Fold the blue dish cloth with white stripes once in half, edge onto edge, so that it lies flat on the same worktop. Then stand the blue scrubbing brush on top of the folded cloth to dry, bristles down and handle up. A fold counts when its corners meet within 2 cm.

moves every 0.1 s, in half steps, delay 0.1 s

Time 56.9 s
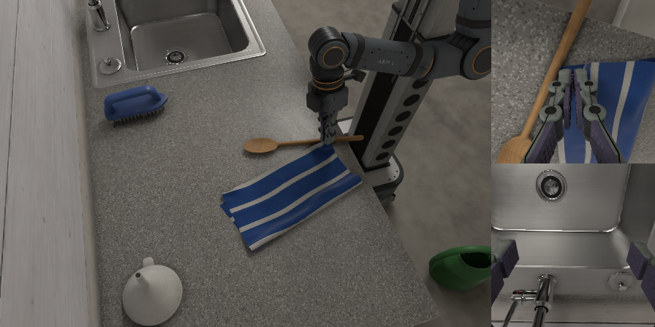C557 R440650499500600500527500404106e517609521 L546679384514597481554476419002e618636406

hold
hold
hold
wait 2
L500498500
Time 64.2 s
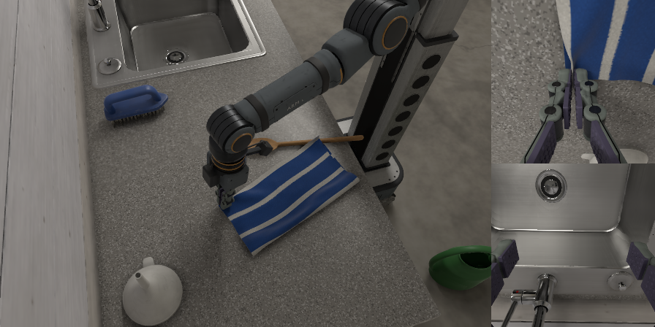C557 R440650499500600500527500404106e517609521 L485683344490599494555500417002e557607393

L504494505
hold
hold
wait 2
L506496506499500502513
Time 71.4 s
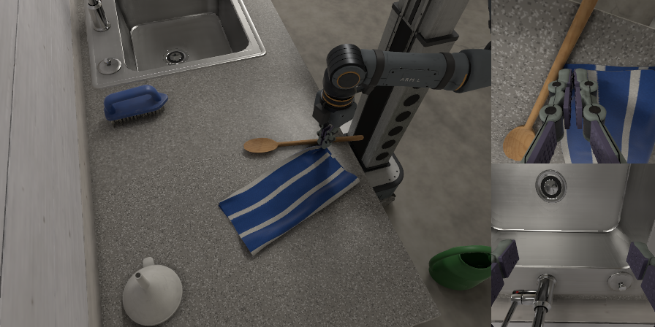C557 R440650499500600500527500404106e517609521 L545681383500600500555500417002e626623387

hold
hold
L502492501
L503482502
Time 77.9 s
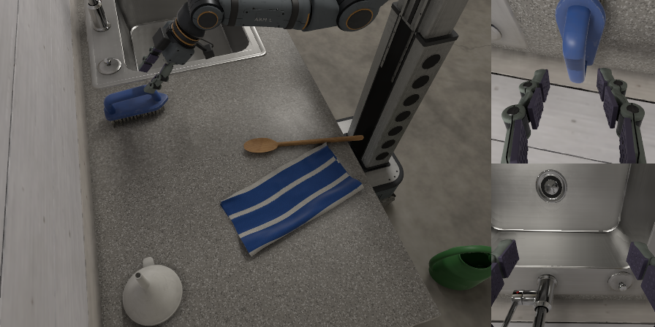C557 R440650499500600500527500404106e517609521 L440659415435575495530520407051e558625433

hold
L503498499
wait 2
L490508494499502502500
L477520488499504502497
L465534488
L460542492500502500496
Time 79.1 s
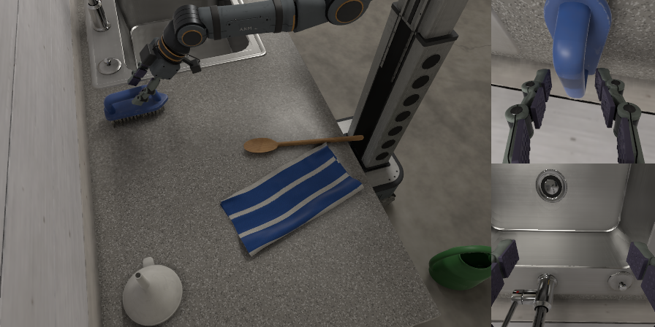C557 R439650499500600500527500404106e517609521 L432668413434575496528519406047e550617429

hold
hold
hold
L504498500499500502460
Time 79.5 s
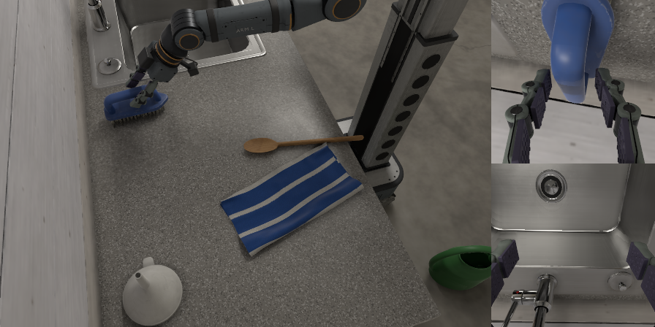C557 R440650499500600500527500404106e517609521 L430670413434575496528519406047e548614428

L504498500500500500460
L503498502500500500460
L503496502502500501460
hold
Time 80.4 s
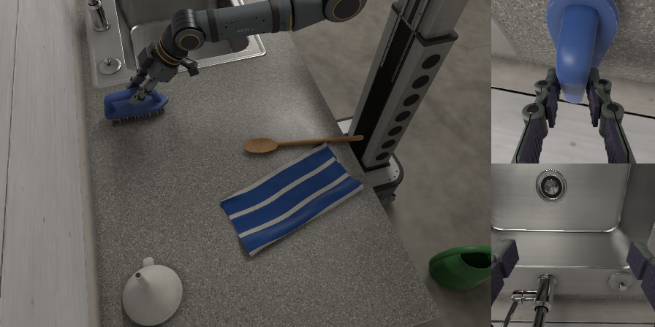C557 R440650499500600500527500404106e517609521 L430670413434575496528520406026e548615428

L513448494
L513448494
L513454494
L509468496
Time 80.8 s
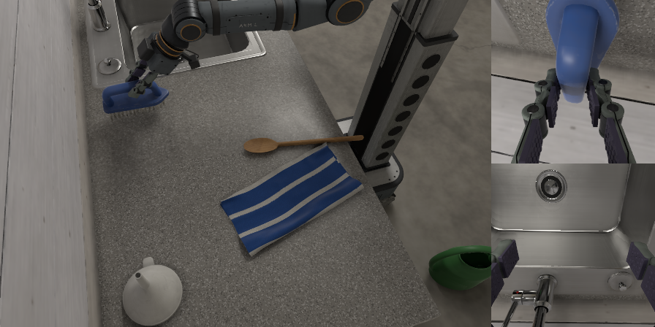C557 R440650499500600500527500404106e517609521 L431663412434575496528520406026e550617428

hold
hold
hold
hold
L521494489500498500500
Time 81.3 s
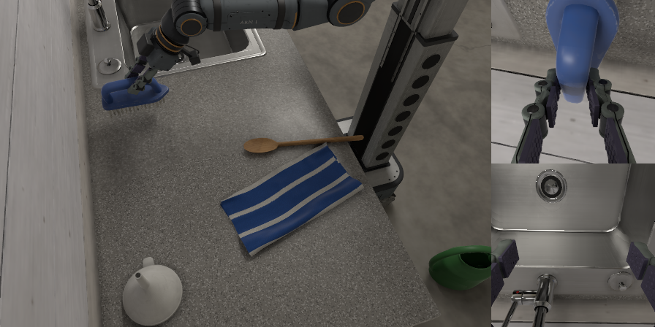C557 R439650499500600500527500404106e517609521 L432660411434575496528520406026e551618428

L540492473500494500500
L566490454500488500500
L583490441500484500500
L596490432500480500500
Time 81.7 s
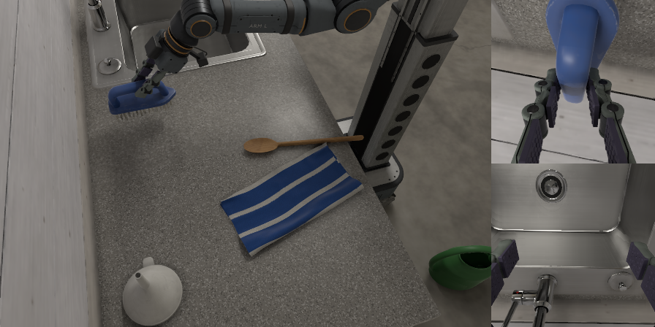C557 R440650499500600500527500404106e517609521 L439659406434575493532520407026e555622428

L604488426497478501500
L608488423498478499500
L609490422498478499500
L609494422500480500500
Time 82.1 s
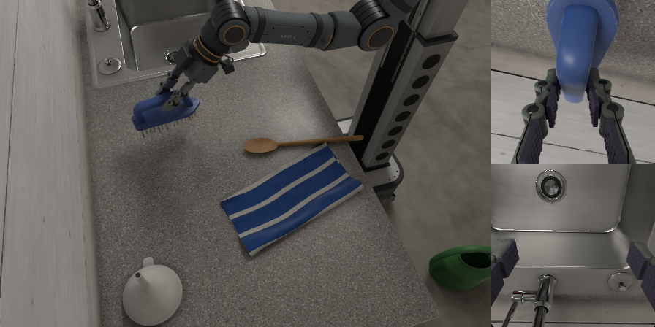C557 R440650499500600500527500404106e517609521 L456657394435575485543520412026e568631425

L608498421500480500500
L609502422500480500500
L609502422498482499500
L609504422498482499500
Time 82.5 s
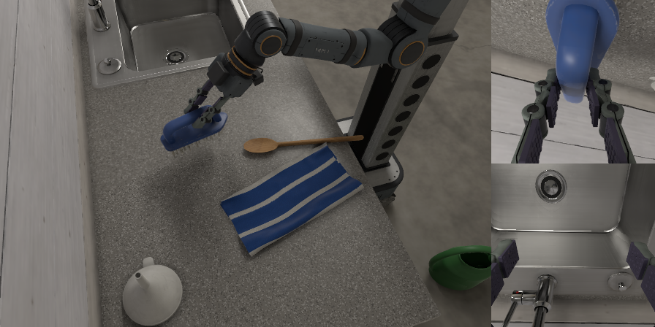C557 R440650499500600500527500404106e517609521 L471657383437575479551520417026e583637416

L609502422500482500500
L610504420500482500500
L610502420500480500500
L610502420500480500500
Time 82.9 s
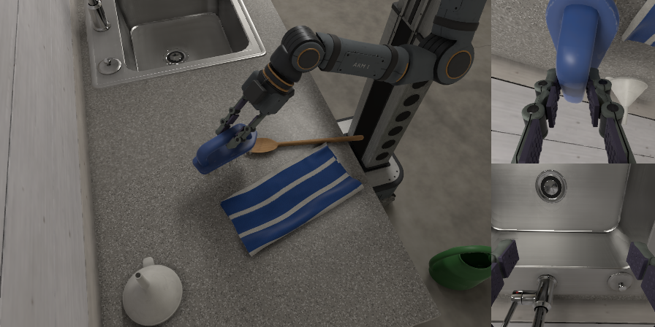C557 R440650499500600500527500404106e517609521 L491658368440575472561520423026e601635401

L609502422500482500500
L606502427500482500500
L598504431498484499500
L578518449498488499500
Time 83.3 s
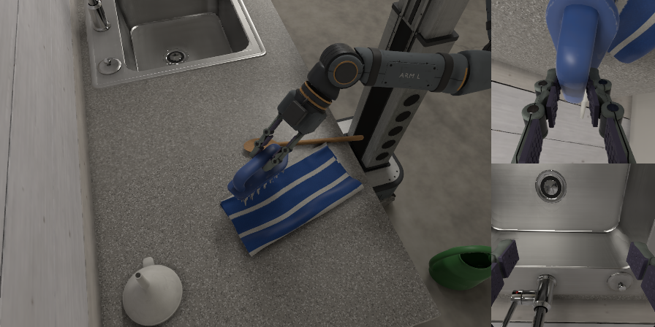C557 R440650499500600500527500404106e517609521 L509659355443574465569520430026e621619382

L554534465501492498500
L531542484
L515538495
L507530500
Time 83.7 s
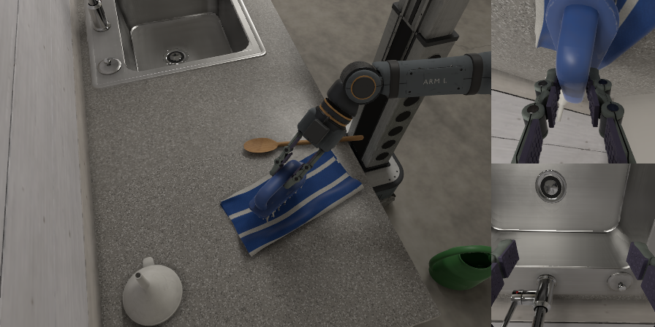C557 R440650499500600500527500404106e517609521 L517665349445575463572520433026e629605373

L503522502
hold
hold
hold
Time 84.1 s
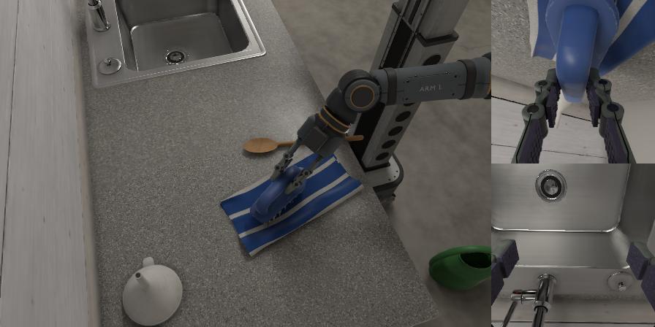C557 R440650499500600500527500404106e517609521 L518669349445575463572520434026e629610376

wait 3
L502494504
hold
hold
L502496504
hold
L502496504
hold
L502498504
L502500504
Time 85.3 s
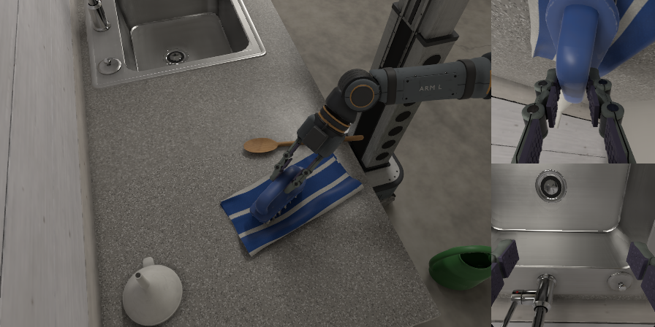C557 R440650499500600500527500404106e517609521 L517669349445575463572520434026e629611377

L503502502497500501520
hold
hold
L502498504500500500500
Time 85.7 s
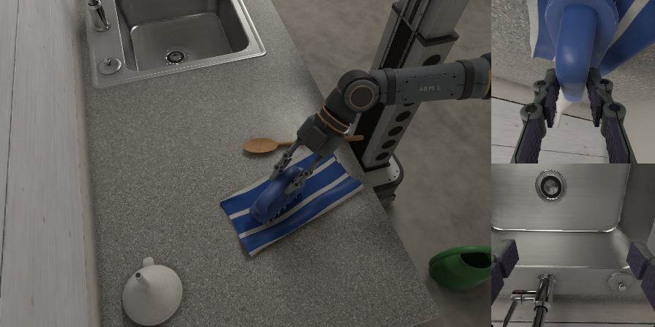C557 R440650499500600500527500404106e517609521 L517670349445575463572520433032e629612377

hold
hold
L503486499502500497500
L505468496505500489500
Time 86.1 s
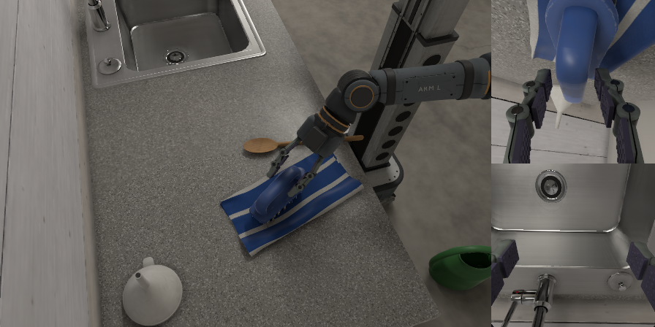C557 R440650499500600500527500404106e517609521 L517670349445575463572520433046e629612378

L506446494507502481504
L509426494511502471500
L510414495515504464500
L511408497520502460500
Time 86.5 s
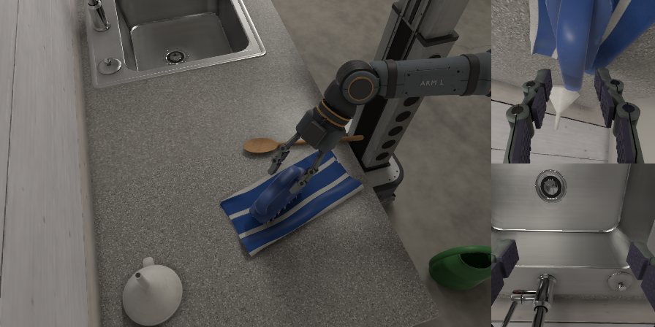C557 R440650499500600500527500404106e517609521 L518663348452581466573515434047e626605372

L512414500523502463500
L511422505524502468500
L511434505522504476500
L509446505519504481500
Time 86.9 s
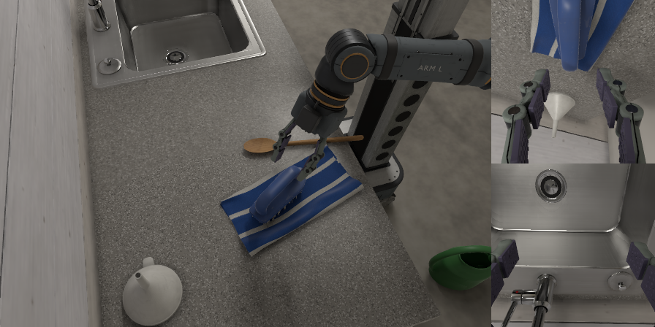C557 R440650499500600500527500404106e517609521 L519649347469592476575508434050e618601367

L507462504515502488500
hold
L505490503
hold
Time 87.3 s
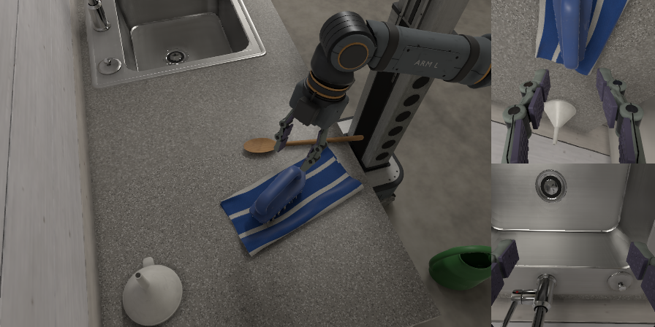C557 R440650499500600500527500404106e517609521 L520642348477596486574508434050e613602367

hold
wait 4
L505498503
hold
hold
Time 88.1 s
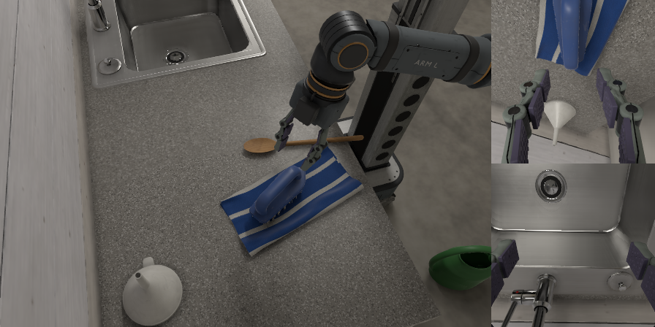C557 R440650499500600500527500404106e517609521 L520642348478596486575508434050e612602367

L503498502
hold
hold
hold
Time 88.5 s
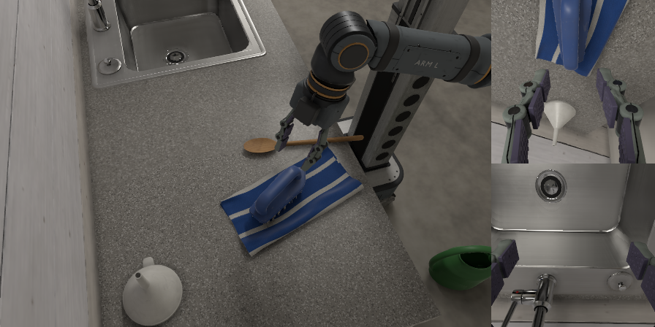C557 R440650499500600500527500404106e517609521 L520642348477596486575508434050e613602367

hold
hold
hold
hold
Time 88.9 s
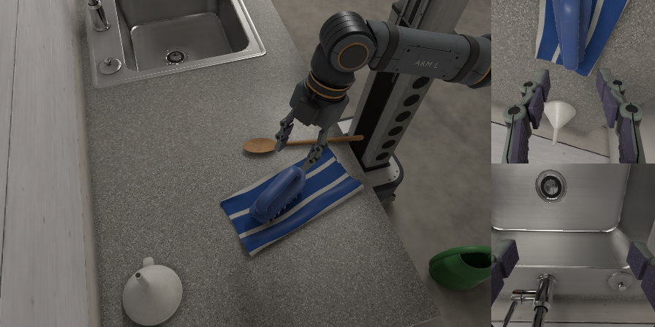C557 R440650499500600500527500404106e517609521 L520642348477596486575508434050e613602367

hold
hold
hold
hold
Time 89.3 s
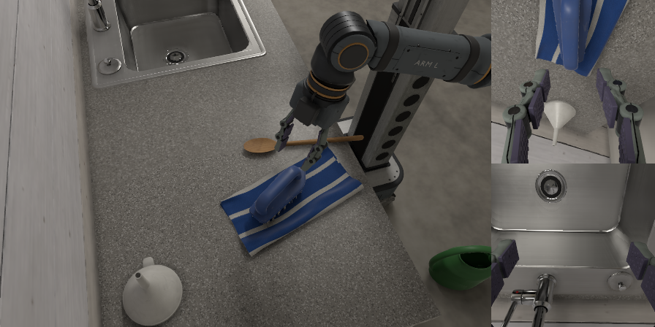C557 R440650499500600500527500404106e517609521 L520642348477596486575508434050e613602367

done
